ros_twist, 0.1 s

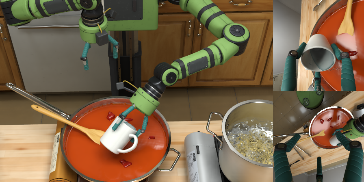R 434 -73 1300, 0 0 -100, 0 100 0, 102. L 586 -2 1125, 53 -63 -56, -85 -34 -41, 77. Camera 1436 43 2192, -69 0 -72, 2 100 -1

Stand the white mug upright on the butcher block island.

right_twist: {linear: {x: 0.000, y: 0.000, z: 0.000}, angular: {x: 0.00, y: 0.00, z: 0.00}}
right_gripper: {position: 0.102}
left_twist: {linear: {x: -0.002, y: 0.003, z: -0.013}, angular: {x: -0.23, y: -0.19, z: 0.00}}
left_gripper: {position: 0.060}
